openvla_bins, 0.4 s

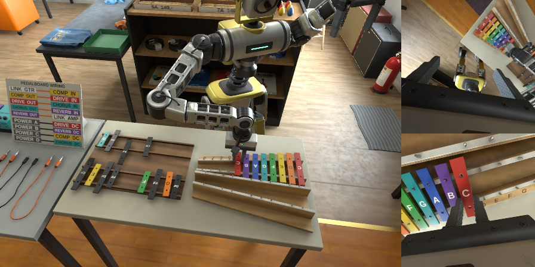R 148 97 1016, 1 71 70, -99 -9 11, 21. L 438 -304 754, 0 71 70, -94 24 -24, 110. Base. Camera 852, 0 -71 -70

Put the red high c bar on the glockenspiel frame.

129 130 132 130 129 129 1 128 128 128 128 128 128 255 128 128 128
